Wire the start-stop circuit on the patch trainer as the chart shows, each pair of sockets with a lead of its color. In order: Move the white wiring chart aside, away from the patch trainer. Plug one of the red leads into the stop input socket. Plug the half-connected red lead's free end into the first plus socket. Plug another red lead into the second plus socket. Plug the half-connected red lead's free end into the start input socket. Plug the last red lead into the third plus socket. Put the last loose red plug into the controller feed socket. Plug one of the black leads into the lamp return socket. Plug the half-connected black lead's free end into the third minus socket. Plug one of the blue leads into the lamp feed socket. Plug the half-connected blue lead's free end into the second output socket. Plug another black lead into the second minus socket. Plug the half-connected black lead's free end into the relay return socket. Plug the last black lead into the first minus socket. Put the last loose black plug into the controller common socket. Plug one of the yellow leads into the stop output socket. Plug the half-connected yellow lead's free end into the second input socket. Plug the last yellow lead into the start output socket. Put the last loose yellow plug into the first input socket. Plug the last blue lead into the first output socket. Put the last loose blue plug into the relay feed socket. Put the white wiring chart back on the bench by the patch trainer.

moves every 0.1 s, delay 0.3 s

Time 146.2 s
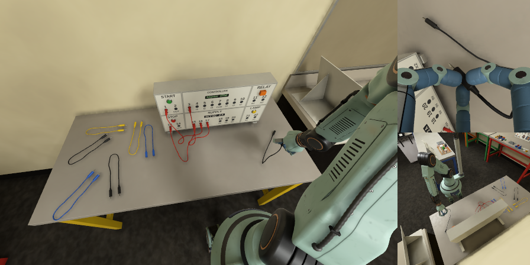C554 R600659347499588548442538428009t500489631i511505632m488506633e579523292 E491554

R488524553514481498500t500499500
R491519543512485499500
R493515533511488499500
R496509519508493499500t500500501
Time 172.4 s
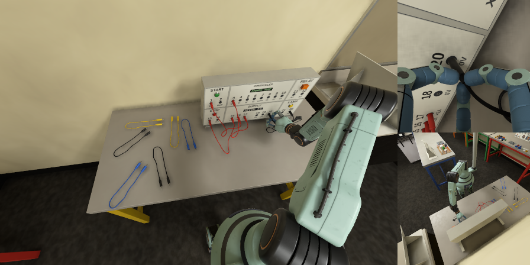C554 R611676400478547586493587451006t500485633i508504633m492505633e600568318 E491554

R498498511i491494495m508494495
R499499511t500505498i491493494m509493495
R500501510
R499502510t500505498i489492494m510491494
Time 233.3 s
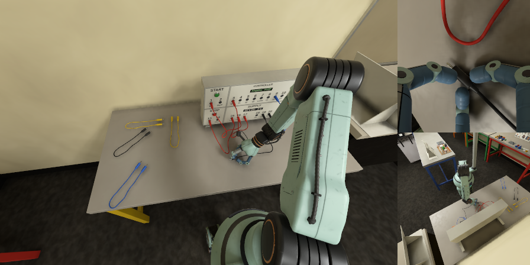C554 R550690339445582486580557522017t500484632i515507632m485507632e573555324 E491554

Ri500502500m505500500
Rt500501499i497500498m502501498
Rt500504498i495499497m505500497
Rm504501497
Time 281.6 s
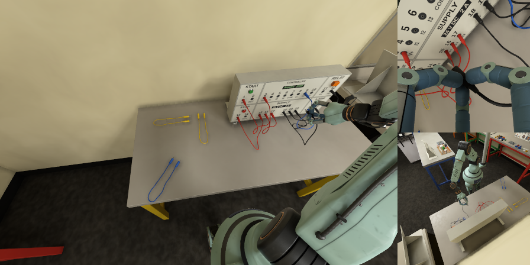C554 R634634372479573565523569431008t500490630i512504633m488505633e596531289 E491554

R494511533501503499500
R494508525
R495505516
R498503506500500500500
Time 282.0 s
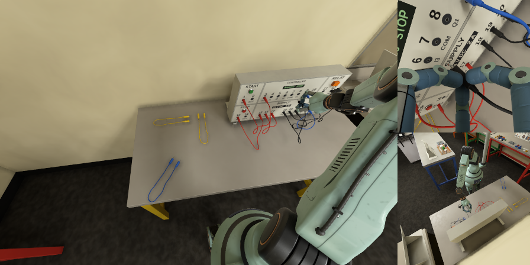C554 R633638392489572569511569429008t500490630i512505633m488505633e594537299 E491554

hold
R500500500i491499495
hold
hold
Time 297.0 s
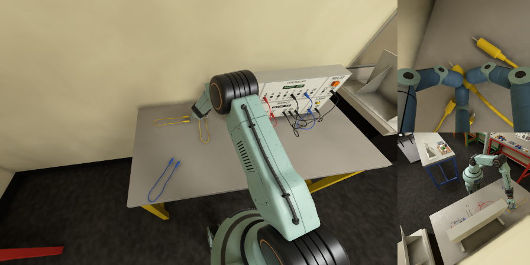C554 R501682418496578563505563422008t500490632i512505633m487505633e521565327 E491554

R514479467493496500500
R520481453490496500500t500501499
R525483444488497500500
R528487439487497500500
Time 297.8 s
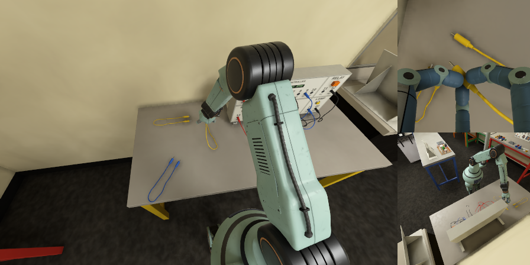C554 R511670392492588548511548413008t500491631i512505633m488505633e530543316 E491554

R531499446491501503500
R534500445491502504500i490499493
R538501445491505505500
R541502446491507507500m510499493
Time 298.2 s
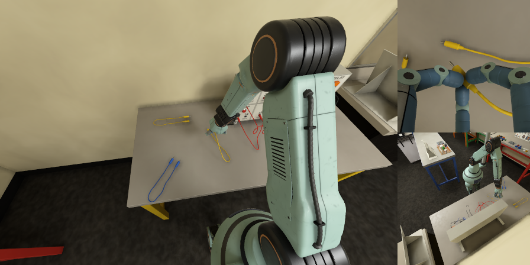C554 R523667368489594534510535407008t500491631i512505633m487505633e537531307 E491554

R546504450493510508500
R552505456495514510500
R555507475500516511500
R557510499506515511500
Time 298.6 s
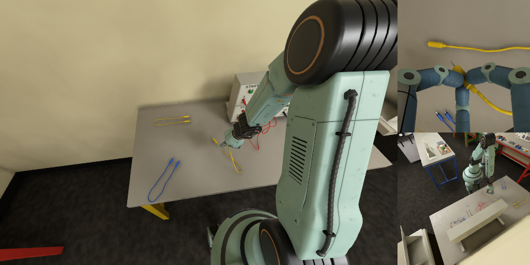C554 R538666345483596523502523403008t500491632i512505633m487505633e548524301 E491554

R551511525511511508500t500499501
R537510545515504504500
R525508557517499500500
R517507563518496498500
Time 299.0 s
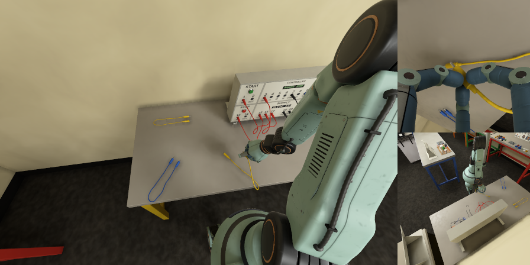C554 R561669334473592528478522405008t500491632i512505633m488505633e569526301 E491554

R511506563517495497500
R507505560516494497500
R503504553514495497500t500503497i491497495m509497495
R500504546512496497500
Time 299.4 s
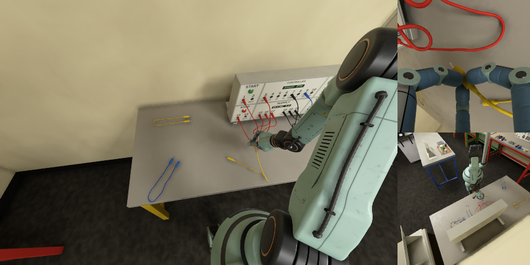C554 R573672357470582548476542413008t500490632i512505633m488505633e579537308 E491554

R498504538511496497500
R497504530509497498500t500502499
R498503520506498499500
hold
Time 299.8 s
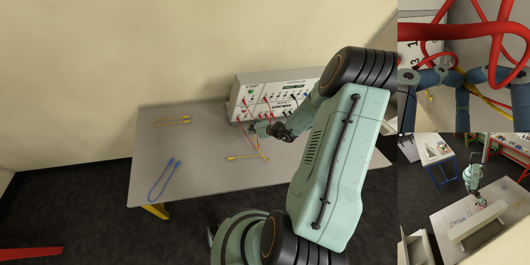C554 R576675380469573561485560421007t500491631i512505633m488505633e580547316 E491554

R499500502
hold
hold
hold
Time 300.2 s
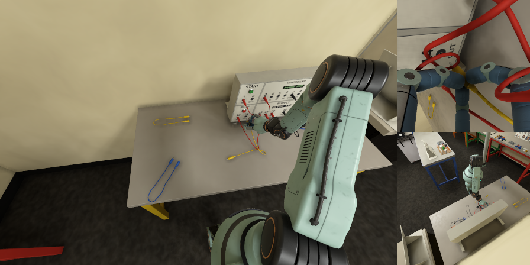C554 R575676389468568566489567426006t500492630i512504633m488505633e580552320 E491554

hold
R499500500
hold
hold
R500499500
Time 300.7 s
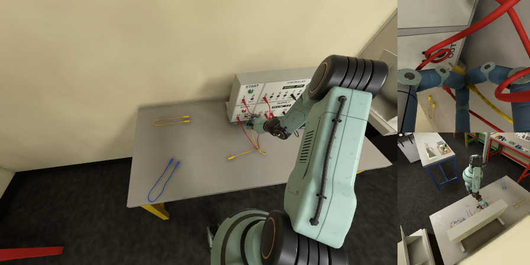C554 R575676389468568566489567426006t500492630i512504633m488505633e580552320 E491554

R503496500
R505493500
R504494501
Rm509497495
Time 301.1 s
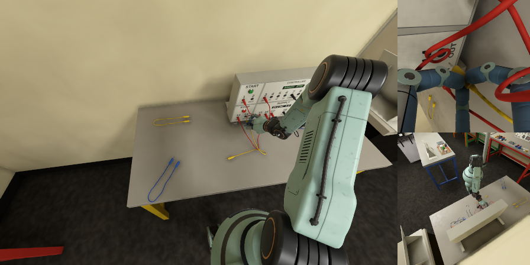C554 R575676389468568566489567426006t500492630i512504633m488505633e580552320 E491554

hold
hold
hold
R498503504499502499500
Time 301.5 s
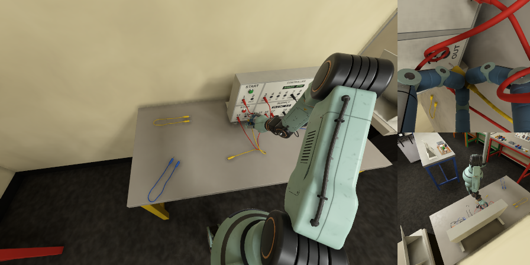C554 R576674390468568566489567426006t500492630i512504633m488505633e580551319 E491554

R496505507498505499500
R495504508
R497502508
R499501507
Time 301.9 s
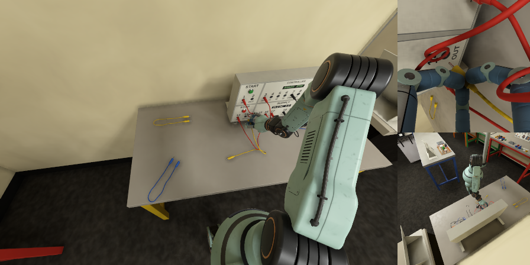C554 R576674390469568566488566426006t500492630i512504633m488505633e579551319 E491554

R499500505
R498500504
R498500504501500500500
R499501503505502501500t500501500
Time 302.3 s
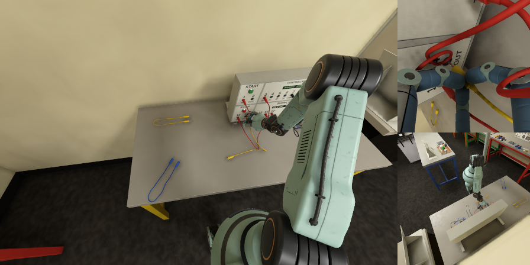C554 R575675393471569566486566426006t500492630i512504633m488505634e577552321 E491554

R500500502510503502500
R501500502513503502500
R501500502513504501500
R500500501513504502500t500501500
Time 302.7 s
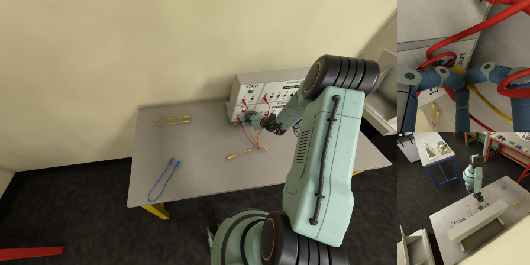C554 R574675395472567569485568428006t500493630i512504634m488505634e577553321 E491554

R500500502513503502500i490497494
R501500502508502501500
R500500501503501500500
hold
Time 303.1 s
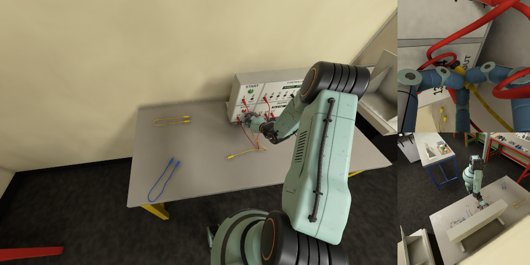C554 R574675396474552581479579443006t500493630i512504634m488505634e579559324 E491554

hold
hold
Rt500502499i488496493m511495493
R499500503t500506495i483493487m517492487
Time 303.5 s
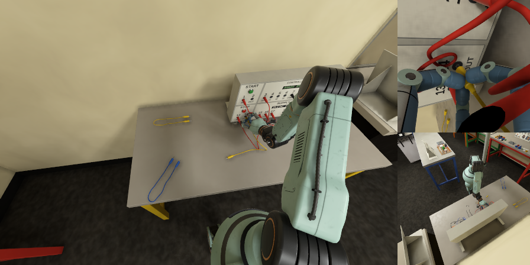C554 R574675396475546585478583449006t500493630i512504634m488505634e580562325 E491554

R498500505t500510493i479491483m521490483
R498500507
R499500504t500504496i484494487m516493487
R500499501t500495501i494499494m506498494
R500499499t500489504i501503498m498502498
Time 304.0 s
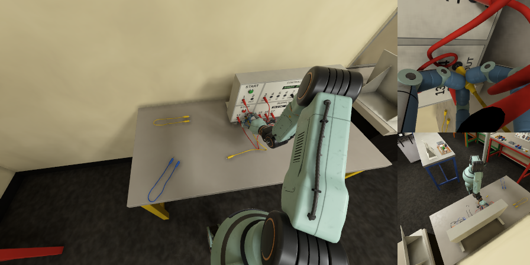C554 R574675396475546585478583449005t500494629i512504634m488505634e579562325 E491554

R500500498t500488505i502505499m497503499
R501502493i502505500m497504500
R501504489t500504501i500502500m500501500
R500505491t500506500i500501500m500501500
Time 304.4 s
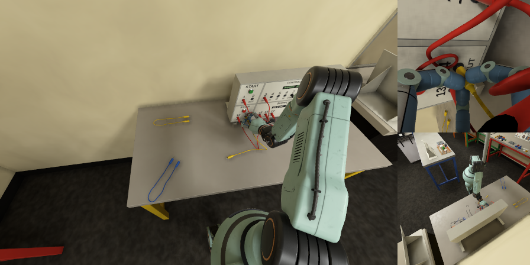C554 R574675397475546585478583449008t500491630i513504632m488505633e579562325 E491554

R500504496
R500502499t500505500
Rt500503498i496497498m504497498
Rt500504497i495497497m505497497
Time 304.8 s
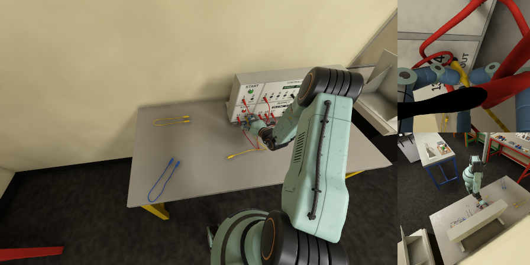C554 R574676393475546585478583449014t500488633i514509632m486508632e580562325 E491554

R500500502i495497498
R499498505i497498499m503498499
R499497509t500502499
R500498509i498499499m503498499
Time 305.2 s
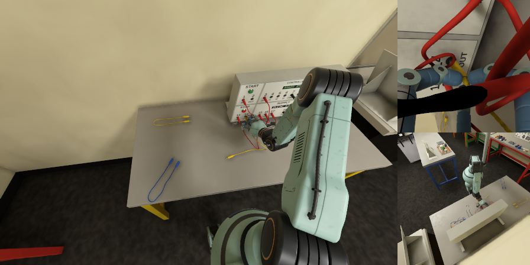C554 R574677393475546585478583449008t500490633i511507631m489507631e580563325 E491554

R500498509
R500498510i498498499m502498499
R499497509
R498499508
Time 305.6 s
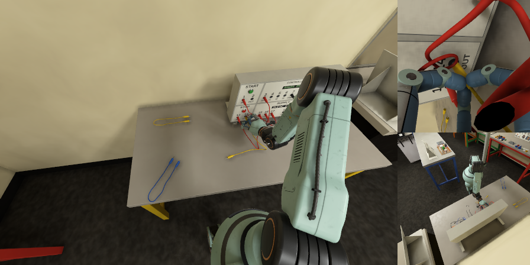C554 R574676395475546585478583449003t500495628i510506631m490507630e580562325 E491554

R497501507
R498502505
R500500502
R501500501
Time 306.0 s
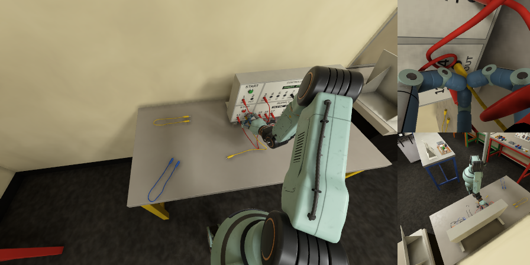C554 R574675396475546585478583449004t500495628i510507630m490507630e579562325 E491554

hold
Rt500500501i497498498m504498498
Rt500501501i496498497m504497498
Rm505497498
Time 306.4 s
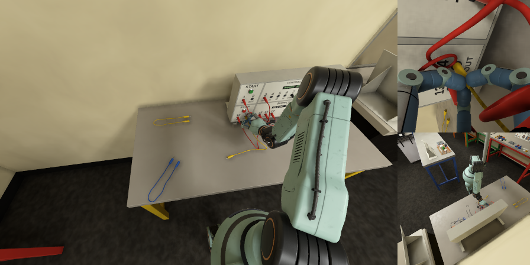C554 R574675396475546585478583449003t500494629i510506631m490506630e579562325 E491554

R500500501t500498502i498499499m502499499
R500500500t500492503i502501501m498501501
R500500500t500488503i505503501m495503501
R500500499t500488503i505504502m495503502
R500500498i504503501
R500500497t500498501
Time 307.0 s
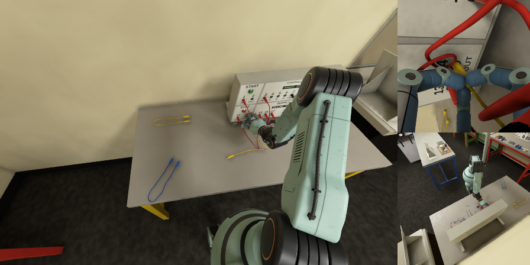C554 R574675395475546585478583449006t500491630i511506631m489506631e580562325 E491554

R500501496i501500500
R500502495t500506500i496497500m505497500
R500503496
R500503498t500505500
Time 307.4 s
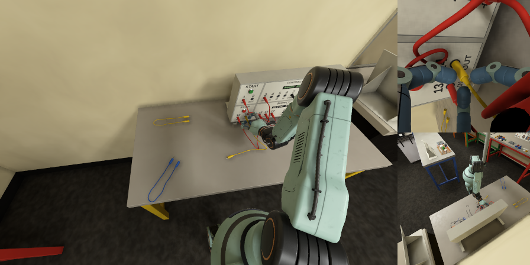C554 R574676394475546585478583449019t500482633i515509633m485509633e580562325 E491554

R500502499t500505500i495498500m505497500
Rt500504500i496498500m505497500
R500500500t500499500i496498500m505497500
R500499502i495497500m505497499
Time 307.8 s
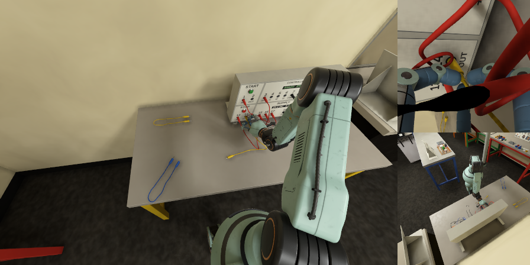C554 R574677393475546585478583449009t500488633i512506633m490506633e580563325 E491554

R500498506m502499498
R500497509i497499499
R500497511t500505498i495498496m507496496
R499498512t500505497i495497496m507496496
